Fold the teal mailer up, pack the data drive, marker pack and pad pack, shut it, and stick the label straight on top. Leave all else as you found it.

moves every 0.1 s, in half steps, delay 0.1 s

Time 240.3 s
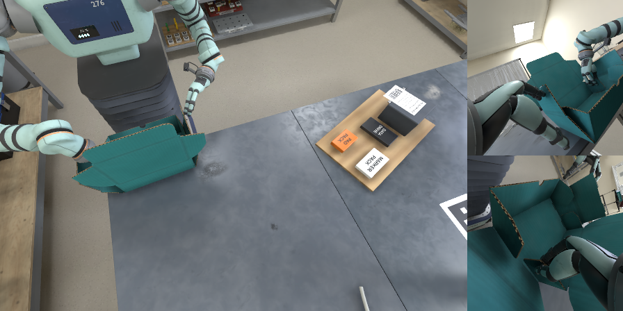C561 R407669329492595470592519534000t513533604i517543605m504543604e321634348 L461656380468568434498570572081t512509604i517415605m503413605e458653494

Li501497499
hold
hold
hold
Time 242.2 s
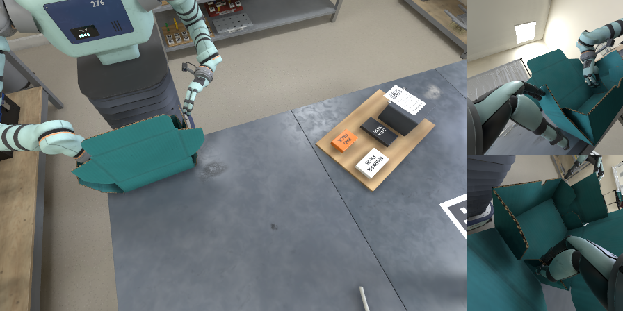C561 R407671330492595469592519534000t513533604i517543605m504543604e320635348 L461656380468567433497570571081t512509604i518413605m503413605e456653494

L486496502501488498500e471496506
L484498502501490498500
L484498500499490498500e464498504
L485496500499488498500i501500500
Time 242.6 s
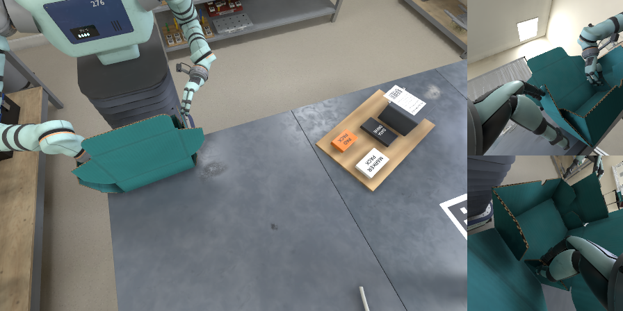C561 R407671330492595469592519534000t513533604i517542605m504543604e320635348 L458656380475568431492570571081t512509604i517413605m503413605e449653495

L489496499499490498500e432500487
R498506499 L491498498e419502474
hold
L498498501500500500500
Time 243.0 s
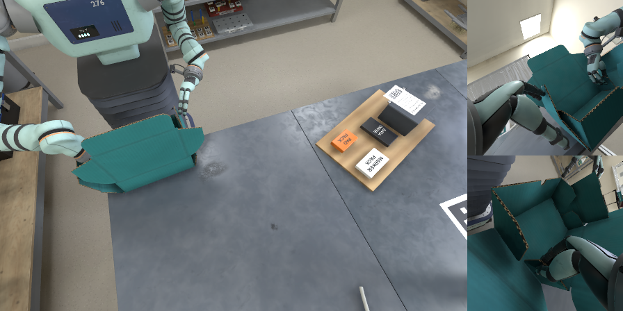C561 R407671330492595469592519534000t513533604i517542605m504543604e320635348 L456656380480568429488570570081t512509604i517413605m503413605e435653492

R500508500 Li501500500
hold
Rt503532482i498477487m500496499 Li501500500
hold
L502496499
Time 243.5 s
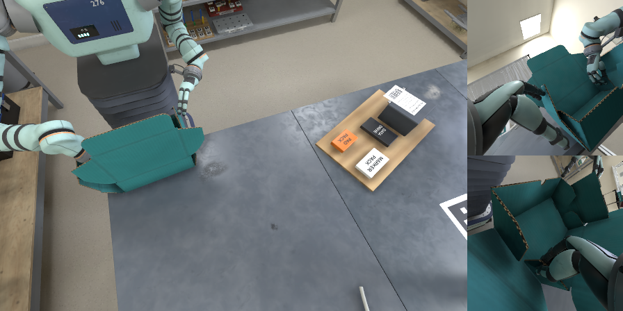C561 R407671330492595469592519534000t513533604i517542605m504543604e321635349 L456656380480568429488570570081t512509604i518412605m503413605e434652492

hold
Li501500499
L500498500
Li500501500
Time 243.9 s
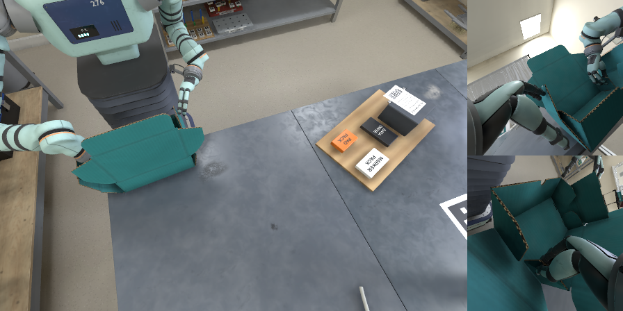C561 R407671330492595469592519534000t513533604i518542605m504543604e321635349 L456656380480568429488570570081t512509604i518413604m503413605e434653492

Li500503501
Li500505502
L500498500499504504500i500507502
L498498501498506509500e534502511
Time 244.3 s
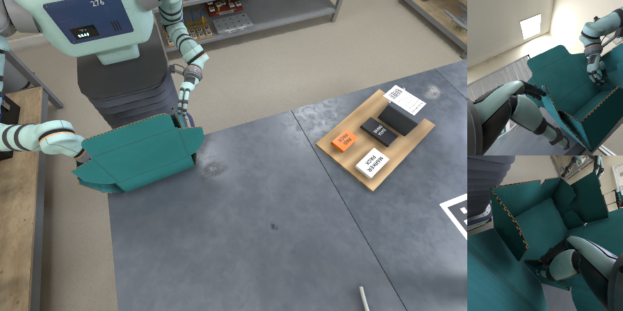C561 R407671330492595469592519534000t513533604i518542605m504543604e321635349 L456656380480567429488570570081t512509604i518415605m503413605e434653492

L499498502498506509500i500505501
L497498503498506509500i500504501e541498514
L496498501497506511500i500504501
L496500499497508511500e546498508
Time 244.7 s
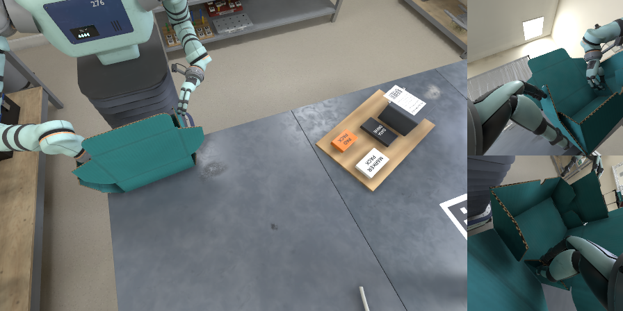C561 R407671330492595470592519534000t513533604i518542605m504543604e321635348 L455656380471564429486571570080t512509604i518421606m503413605e442653494

L493500498497508511500i500502500e548496508
L491498498497508511500
L491498498499508511500
L489500499499508511500
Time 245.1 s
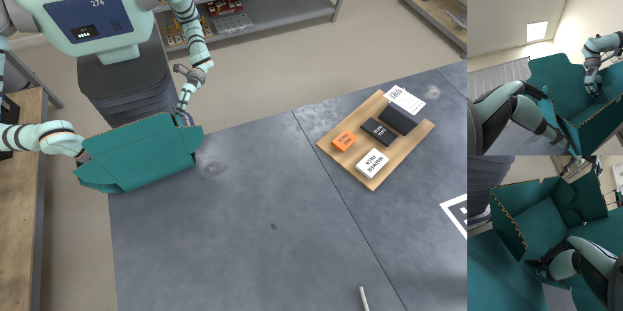C561 R407671330492595469592519534000t513533604i518542605m504543605e321635349 L454656380462560430484571569079t512509604i517423607m503413605e451652496

L489500499497506511500i500499500
L487498497497502511500
L480500495499498511500
L479500493496494509500i501501500e479502499
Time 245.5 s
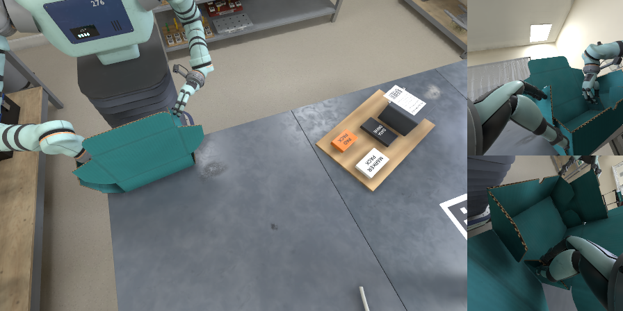C561 R407671330492595469592519534000t513533604i518542605m504543605e321635349 L451656379455555430480570568079t512509604i517422607m503413605e453652496

L486500493496490509500i501501500e484500502
L491500496496490509500
L491500498496490507500i501499500e485498504
L493498498495492505500
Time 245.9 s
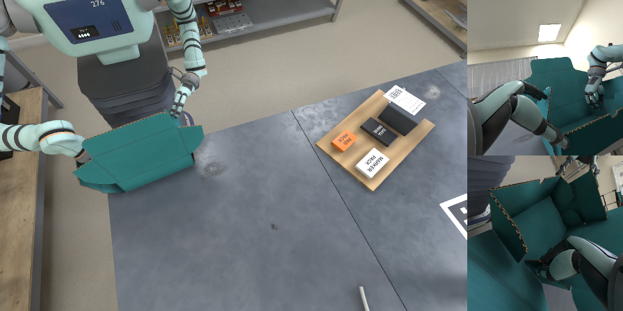C561 R407671330492595469592519534000t513533604i518542605m504543605e321635348 L448657378456549425470571564079t512509604i517423607m503413605e449652496

L495500497495494503500e487500499
L498500494496494501500e495500497
L501498489498496499500e506504492
L502498485497498497500e516510490
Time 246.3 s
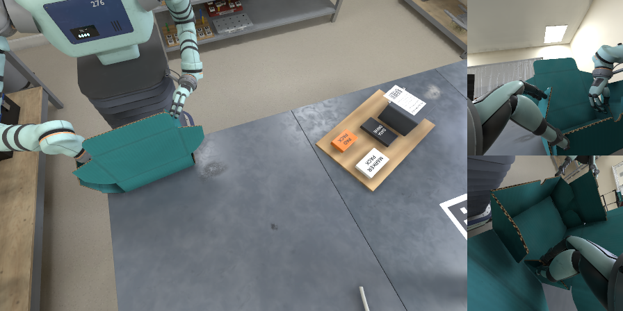C561 R407671330492595469592519534000t513533604i518542605m504543605e321635348 L448657377459546421465572560080t512509604i518422606m503413605e446652496

L504500484497498495500
L505500486t500499500e518508489
Li500502501
Lt500498501
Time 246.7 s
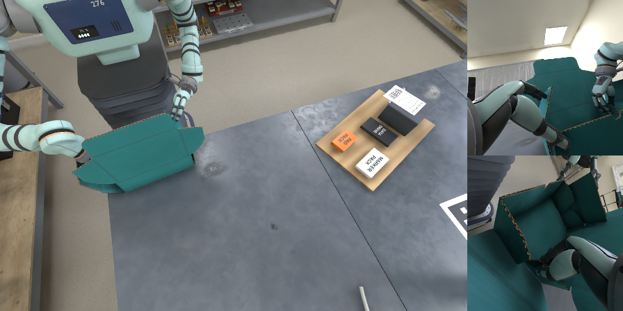C561 R407671330492595470592519534000t513533604i518542605m504543605e321635348 L449657374461545419466574558080t513510603i518421606m503413605e449654493

Li500501500
hold
Li500499500
Li500499500
Rt505532482m500495497 L500498500
Li500500499
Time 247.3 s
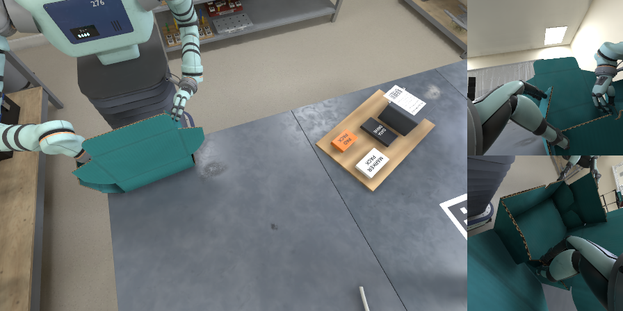C561 R407671330492595470592519534000t512533604i518542605m504543605e321635348 L449657374461545420466574558080t513509604i518421607m503413605e450654493

L499498498499500498500t501498500i500499499
L501500496497500497500
L503500495497498495500i500501501e490504494
L503498495497498495500i500503501
